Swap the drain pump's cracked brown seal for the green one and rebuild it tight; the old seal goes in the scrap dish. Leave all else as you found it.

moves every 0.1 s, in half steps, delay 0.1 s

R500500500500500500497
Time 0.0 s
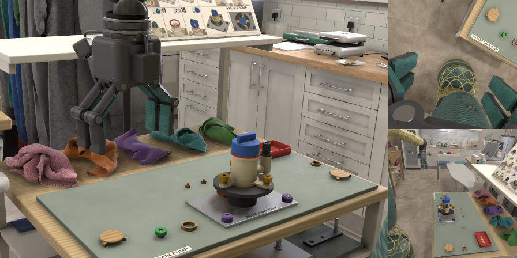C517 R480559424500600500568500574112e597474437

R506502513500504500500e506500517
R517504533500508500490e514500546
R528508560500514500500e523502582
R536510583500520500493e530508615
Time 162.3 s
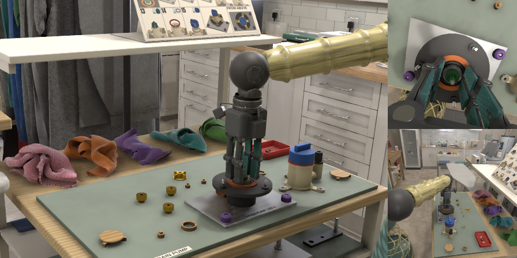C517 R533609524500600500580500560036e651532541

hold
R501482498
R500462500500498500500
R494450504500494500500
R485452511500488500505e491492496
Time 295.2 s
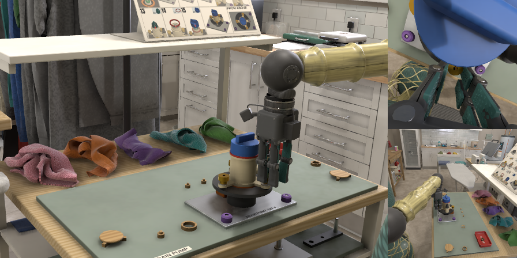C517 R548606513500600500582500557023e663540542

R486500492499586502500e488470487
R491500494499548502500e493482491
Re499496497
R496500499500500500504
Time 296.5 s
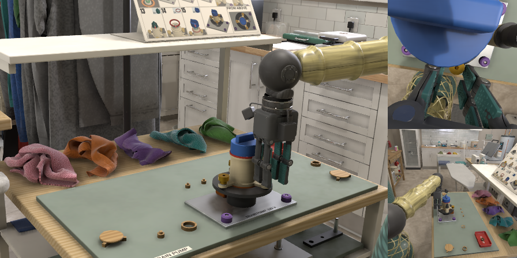C517 R548606513500600500576500566031e664544544

R506500513500398500500e508530512
R503500514498400499500e504528512
R503500514500400500500e502528512
R499500513500412500500e501520509
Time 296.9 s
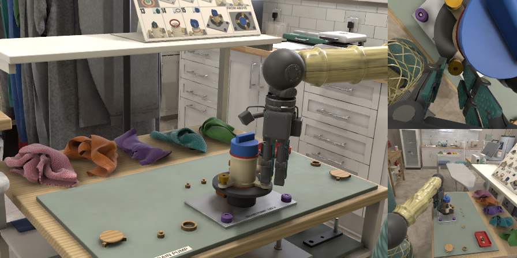C517 R549605516500600500510500600031e666550546

R499500508500434500500e498514506
R499500502500478500484e497504501
R500502494503540499500
R500500485503584499500e498480493
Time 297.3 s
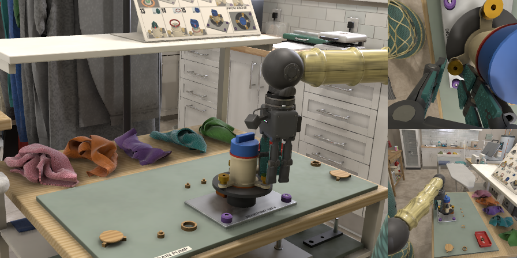C517 R549606517500600500478500598028e666550547

R498500484500598500500e497480490
R496500483499600502500e498474488
R491500484500602500500e494468489
R489498485498604499504e487468489
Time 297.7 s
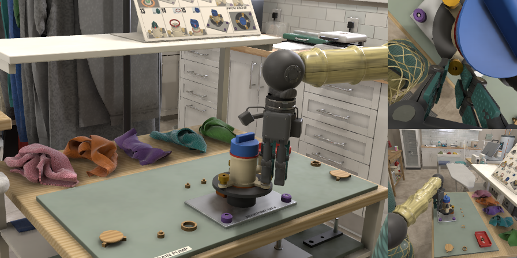C517 R549606514500600501548499588022e665545544

R486498486498604499500e488466487
R485498488499602502500e487464484
R487498490499584502500e490470487
R491498494499554502514e493482491
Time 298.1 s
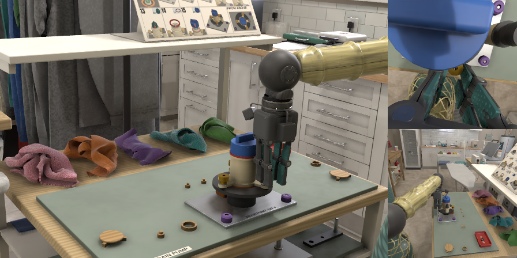C517 R547606512500600500595500530022e662538541

R499498497500494500509e502504501
R509500504500434500500e511526511
R514500508498404499500e515538517
R514500508500396500500e515538517
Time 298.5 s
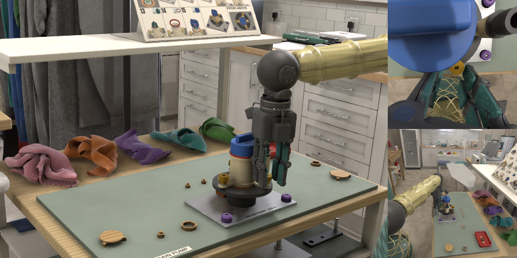C517 R547606512500600500589500546031e664541543

R510500508500396500500e512534513
R506498511500398500500e508530512
R504498512500402500500e506528511
R503500514500402500500e500528511
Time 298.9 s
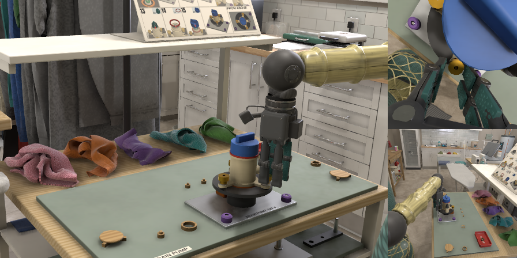C517 R549605514500600500531500595031e666548546

R499500513500408500500e501522509
R498500510500428500500e498514506
R499498504500466500484e499508504
R500500496500528500500
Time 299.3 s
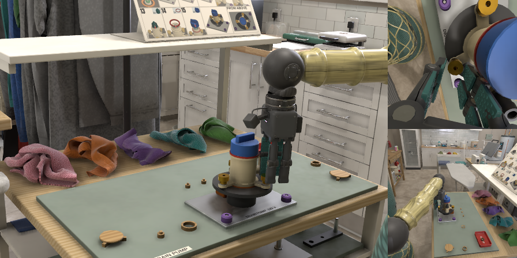C517 R549605517500600500473500596031e666552547

R501500487500578500500
R498500484501598498500e497474490
R496500483501600498500e493474491
R493500484500600500500e492472488
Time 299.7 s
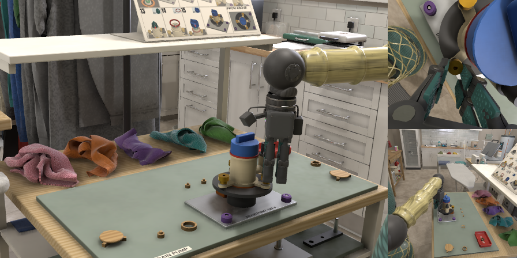C517 R549605515500600500527500596022e665547545

R491500486500604500504e492468488
R488500487500604500500e488466487
R487500490500604500500e486464486
R486500492500588500500e488468487
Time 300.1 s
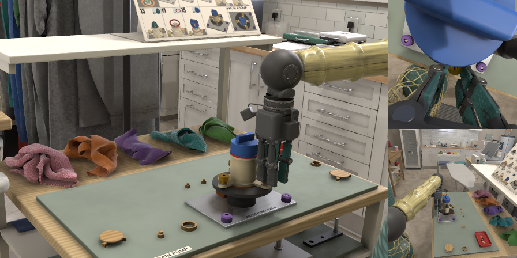C517 R547605512500600500587500550022e663540542

R489500496500562500515e491478490
R497500497500508500509e498498499
R506498500500446500500e509520510
R513500505499408502500
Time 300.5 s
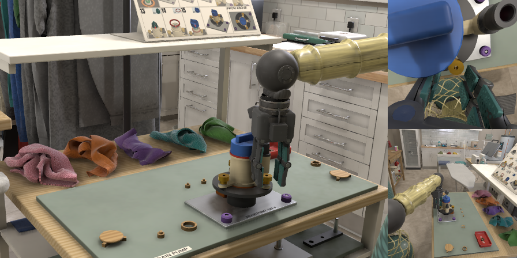C517 R546605512500600500597499526033e662539542

R513502510500396500500e516536515
R511502511500394500500e511538515
R508500512500398500500e508536514
R508500514500398500500e506530511
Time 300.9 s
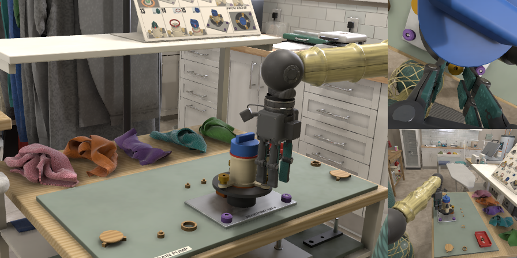C517 R549606514500600500551500586031e665547545

R503500514500400500500e503526510
R499500513501400498500e496524511
R496500511501414498500
R497500507500450500500
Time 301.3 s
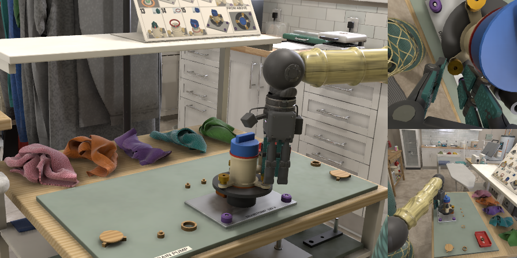C517 R549606517500600500480500598031e665552547

hold
hold
R500498489502542501484
R500498483500582500500e499480491
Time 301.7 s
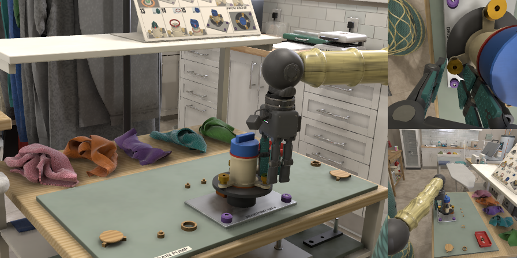C517 R549606518500600500470500595031e666551547

R499498480500598500500e497476490
R496500483500600500500e493474491
R494500483500602500500e489472489
R490500483498604499500e490468487
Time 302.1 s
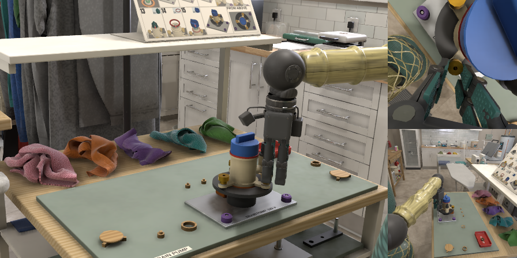C517 R549606514500600501541499591022e665546545

R487500484498604499504e486464486
R485500488500604500500e486464486
R485500490499594502500e488468487
R488500493499568502500e491476490
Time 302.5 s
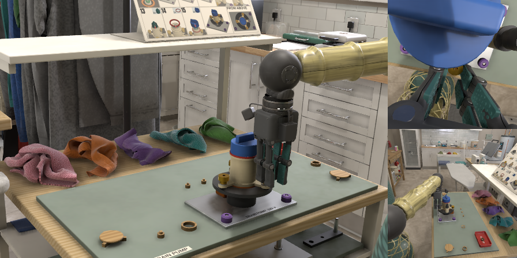C517 R547606512500600501593499536022e662538542

R493500495499522502515e497494497
R503498497497458501509e506518507
R511498504498412499500
R514500508500398500500e515538517
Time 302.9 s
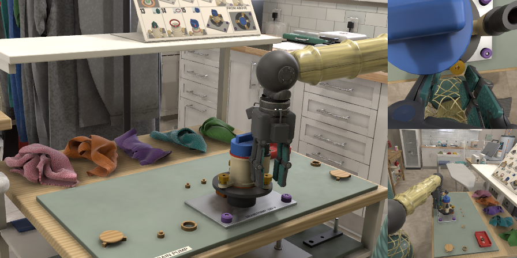C517 R547606512500600500592500539031e663540542

R512502509500398500500e513540516
R510500513500398500500e512536513
R507500514500400500500e508530512
R503500514500400500500e506526511
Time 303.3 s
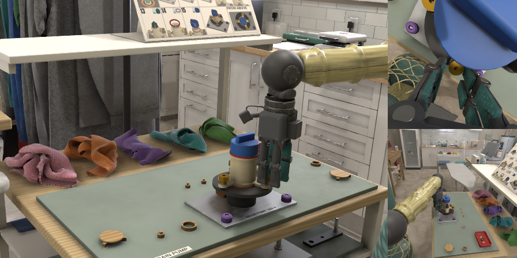C517 R549606514500600500539500592031e666548546

R501500513500402500500e503524510
R500500511500420500500e499520508
R499500508500446500484e498512506
R501502498501502498500
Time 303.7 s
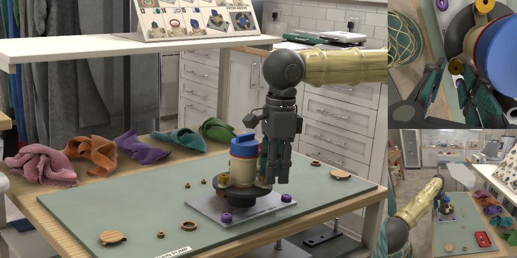C517 R549606517500600500476500597031e666552547

R500500489502562501500
R500500485502594501500e499480491
R498500484500600500500e495480491
R493498484500602500500e492472488
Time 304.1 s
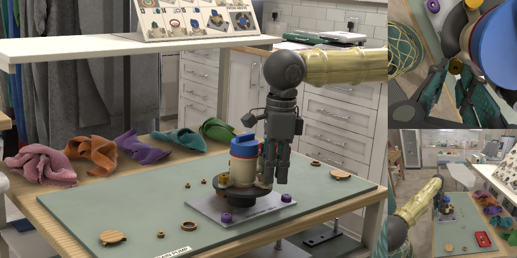C517 R550606515500600500520500598022e666548546

R491498484500602500504e490468487
R488498487500604500500e490468487
R487498489500604500500e486464486
R487498490500596500500e486466486
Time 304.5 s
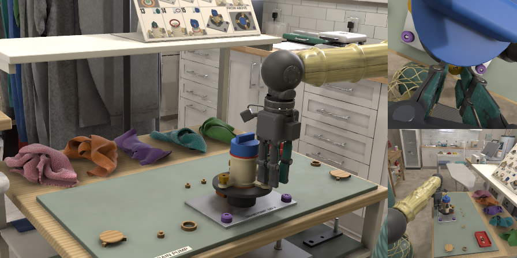C517 R548606512500600500583500556022e663541543

R487498495500572500500
R493498497500534500515
R503498499500470500509
R509500504500418500500e511532515
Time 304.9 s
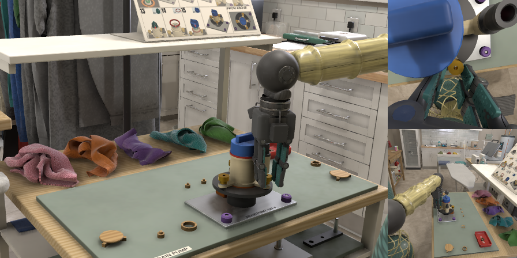C517 R546606512500600500598500520038e662538541

R514502508500398500500e514542518
R512502509500396500500e513538516
R509500510500398500500e510532513
R506500511501400498500e506530513
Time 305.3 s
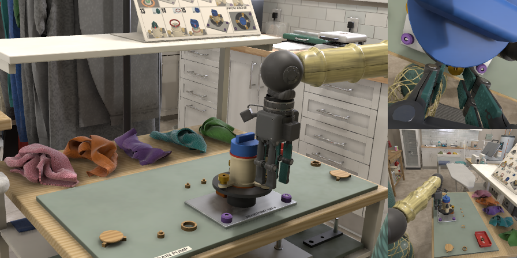C517 R549606513500600500559500581031e665546545

R503500514500400500500
R500500515500400500500
R499500513500416500500
R499500508501440498484e497516507
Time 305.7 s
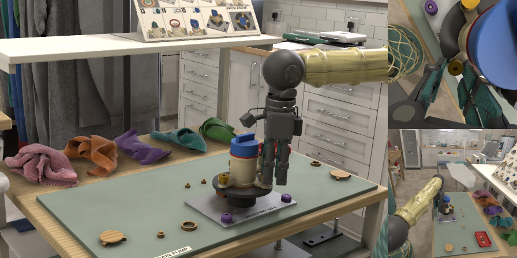C517 R549606516500600500489500599031e666551547

R500500500501490498500
R502502490500552500500
R500500485500590500500e501480492
R498500484500600500500e497478492
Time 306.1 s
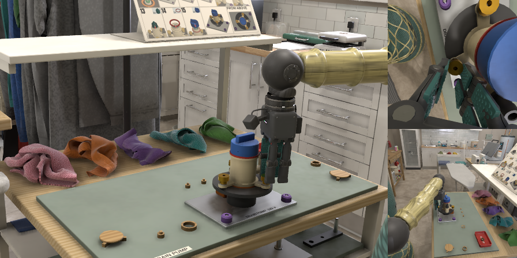C517 R549606516500600500498500600022e666550546

R495500485500600500500e495474490
R493500484500600500504e492470488
R491500486500600500500e490468487
R488498487500600500500e488466487
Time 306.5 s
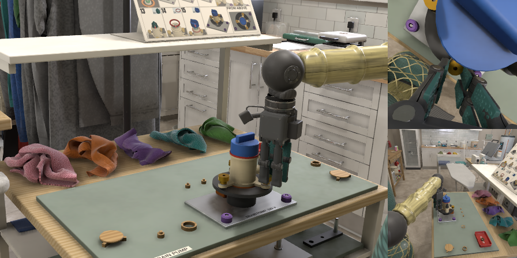C517 R548606513500600500567500574022e664544544

R485498488500602500500e486464486
R487498490500594500500e486466486
R490498494500556500500
hold
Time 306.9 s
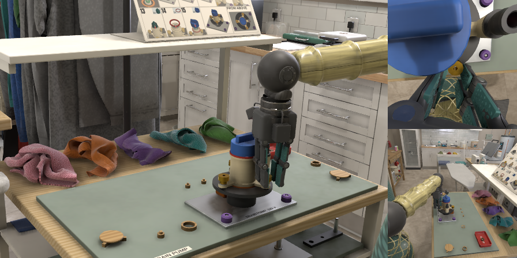C517 R546606512500600500599500514022e662537541

hold
R500498496499492502514
R505498498499456502509
R510498502500416500500e510530513
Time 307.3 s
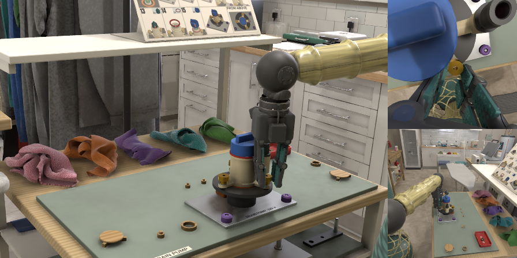C517 R546606511500600500599500516036e662538542

R513500505500398500500e513538516
R512502507501396498500e510538517
R511500511501398498500e509534514
R508500512501400498500e508530512
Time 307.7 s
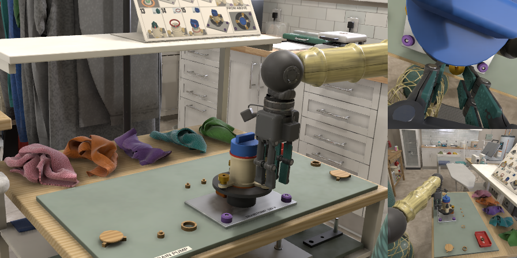C517 R549606513500600501561500579031e665546545

R505498515498402499500e507526509
R503498514500400500500e503526510
R499500513500410500500e499522508
R496500509500434500500e498514506
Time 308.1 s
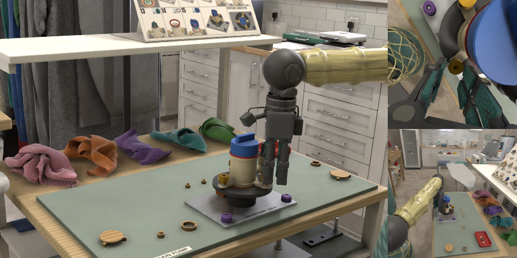C517 R550606516500600500492500600031e666552547

R499500504500478500484e499504502
R501498492500540500500
R502498484500584500500e499480491
R498500482501598498500e497478492
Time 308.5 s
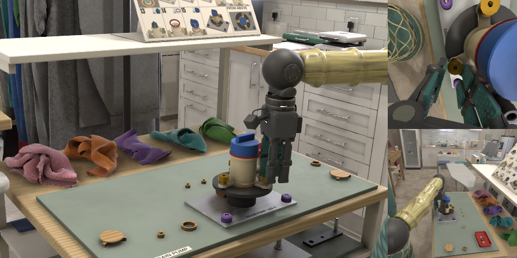C517 R550606516500600500495500600022e666550546

R496500483500600500500e491476490
R491500484500602500500e492470488
R490502483500604500504e488466487
R488502487500604500500e486464486
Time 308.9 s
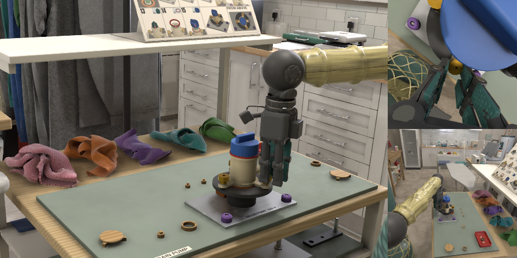C517 R549606513500600500564500577022e664544544

R485502488500604500500e484462485
R487502490500584500500e487470489
R490500494498556499514e490480492
R499502497497496501509e499504502
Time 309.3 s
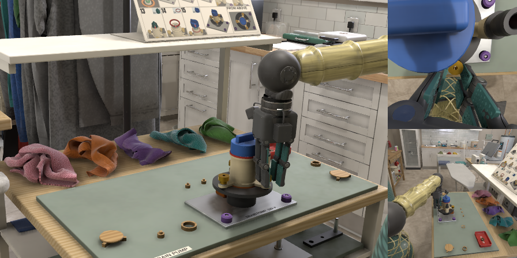C517 R546606512500600501598500520026e662538541

R508500501499436502500e511526511
R515500506500404500500e516536515
R513500510500396500500e510536513
R509500510500396500500e510534513
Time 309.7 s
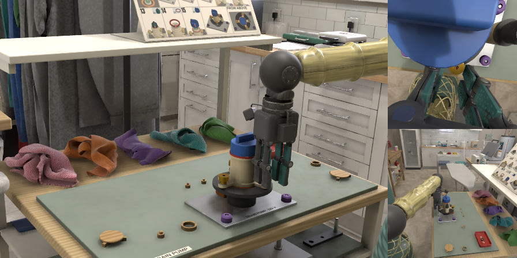C517 R548606512500600500578500562031e664544544

R506500511501398498500e506530513
R504498512501400498500e504528512
R503500514500402500500e505526510
R501500513500408500500e503522510
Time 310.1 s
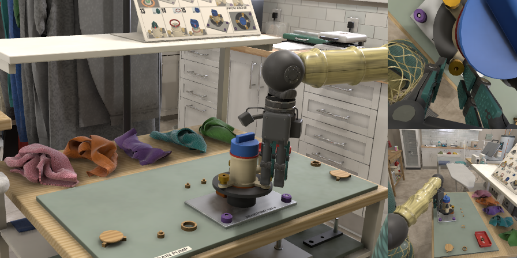C517 R549606515500600500514500599031e666550547

R498500510500428500500e500516506
R499500504500466500484
R500498494500528500500
R501498487500578500500e498480493
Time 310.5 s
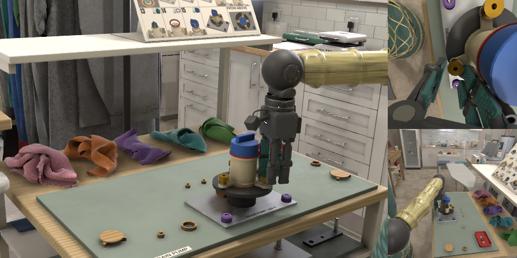C517 R549606517500600500476500597027e666552547

R498498484500596500500e499476491
R496498483500600500500e491476490
R491500484500602500500e489470489
R489500485500604500504e487468489
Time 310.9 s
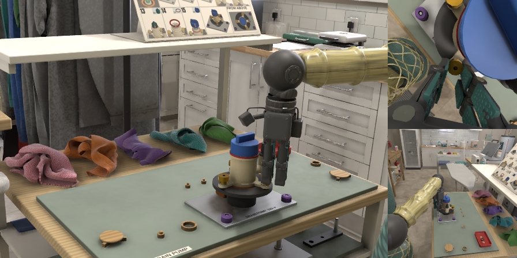C517 R549606514500600500545500589022e665546545

R486500486500604500500e486464486
R484500487500604500500e484462485
R485500490500588500500e485468488
R488500493500564500514e491476490
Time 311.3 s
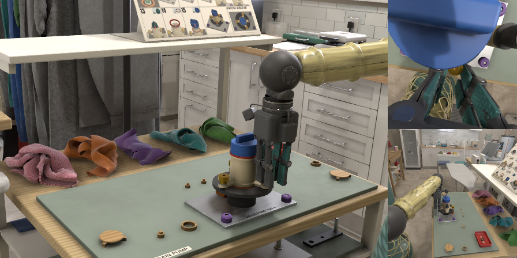C517 R547606512500600500594500533022e662539542

R495500496500508500509e498498499
R506498500500444500500e509522510
R515500506497408501500
R513502510498398499500
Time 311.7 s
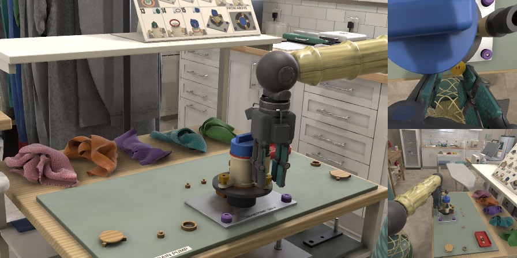C517 R547606512500600500590500543031e663542543

R511502511500396500500e512534513
R506500511502396501500e509536514
R506500513500398500500e506532513
R503498514501400498500e502526512
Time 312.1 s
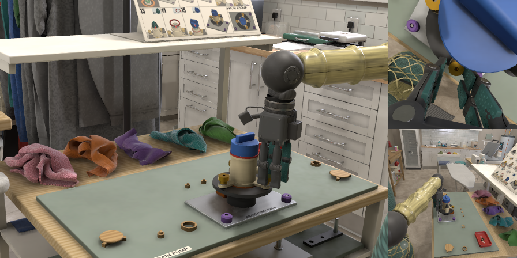C517 R549606514500600500535500594031e665549546

R499498514501400498500e500522511
R497498512500414500500e499518508
R500500506500452500500
R500500500500484500500
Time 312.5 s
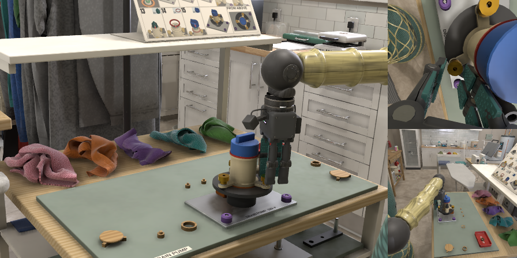C517 R549606517500600500470500595031e665553548

hold
hold
R498500499500500500483
hold
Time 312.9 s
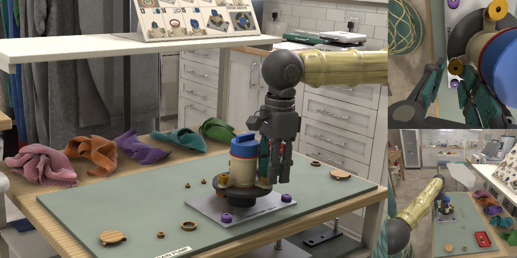C517 R549606517500600500467500594031e665553548

hold
hold
R499500497500508500500
R500500496500528500500
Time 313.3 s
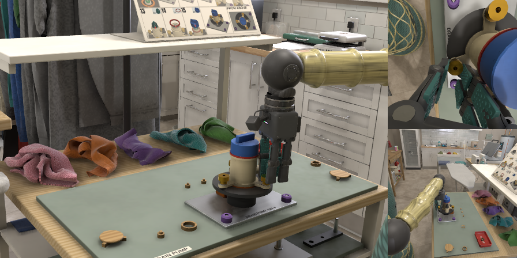C517 R549606517500600500467500594022e665553548

R500500494500546500500
R501500492500552500500e501492496
R501500492500552500500e500492496
R499500491500552500500e498488495
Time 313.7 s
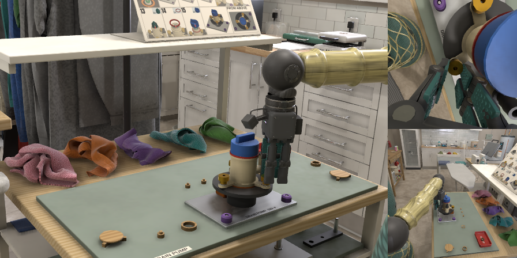C517 R549606516500600500500500600022e666550547

R499500491500554500500e496488494
R497500490500554500500e498486495
R497500490500552500500e496486494
R497500490500552500500e496484494
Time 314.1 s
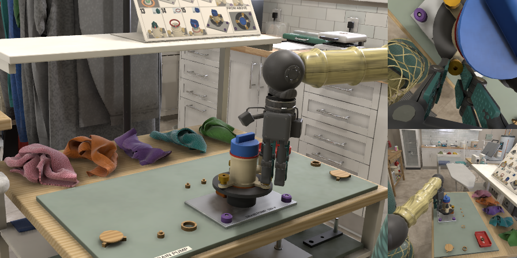C517 R549606514500600500539500592022e665547545

R497498492500552500500e496486494
R495498491500552500500
R495498491500552500500
R495498491500552500500
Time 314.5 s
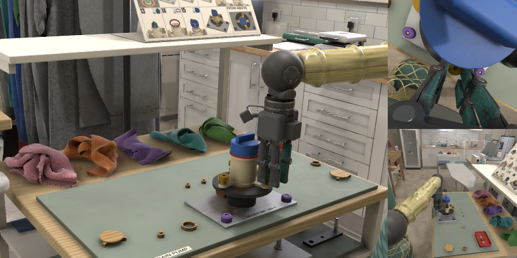C517 R548606513500600500572500570022e664544544

R493498491500554500500e491484494
R492498493500554500500
R492498493500552500500
R491498494500552500500
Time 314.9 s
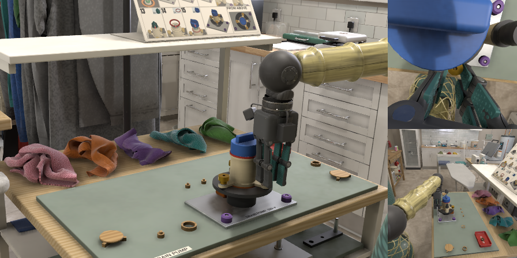C517 R547606512500600500593500536022e663540542

R491498494500546500500e491486494
R495498496500526500500
hold
hold
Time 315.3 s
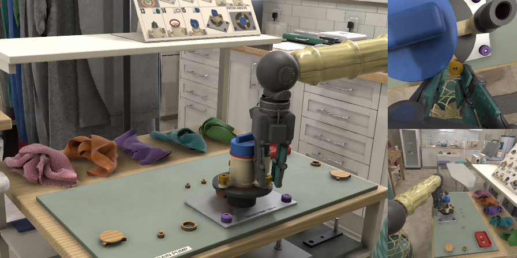C517 R546606512500600501599500510022e662538541

R505498498500456500514
R511498500498412499509e512530513
R514498503498394499500e513540516
R513498505500394500500e513538516
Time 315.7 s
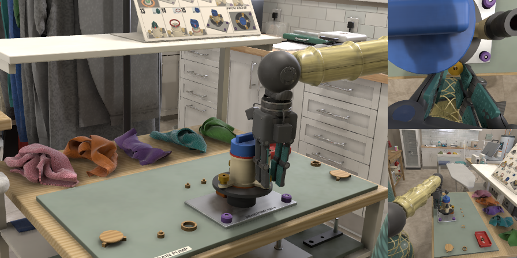C517 R547606512500600500588500548022e664543544

R510498508500394500500e512534513
R508500512500396500500e508532512
R505502515500398500500e506530511
R502500516500400500500e503526510
